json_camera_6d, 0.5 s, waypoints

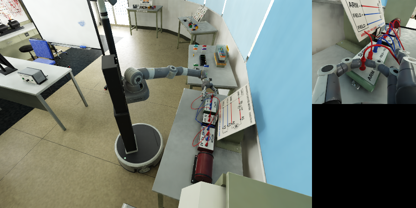R 546 -73 1450, 21 87 -44, -98 16 -15, 6, tips 0 -18 157, 30 95 176, 0 12 160, -30 95 176. Base. Camera 1062, -3 -71 -70
{"arm": {"position": [0.546, -0.073, 1.450], "rotation": [0.065, -0.463, -0.884, -0.976, 0.156, -0.154], "gripper": 0.006, "thumb": [0.000, -0.018, 0.157], "index": [0.030, 0.095, 0.176], "middle": [0.000, 0.012, 0.160], "ring": [-0.030, 0.095, 0.176]}, "base": [0.000, 0.000, 0.000]}

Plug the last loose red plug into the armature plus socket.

{"arm": {"position": [0.547, -0.067, 1.457], "rotation": [0.067, -0.462, -0.884, -0.976, 0.155, -0.155], "gripper": 0.000, "thumb": [0.000, -0.005, 0.150], "index": [0.030, 0.094, 0.176], "middle": [0.000, -0.011, 0.146], "ring": [-0.030, 0.094, 0.176]}, "base": [0.000, 0.000, 0.000]}
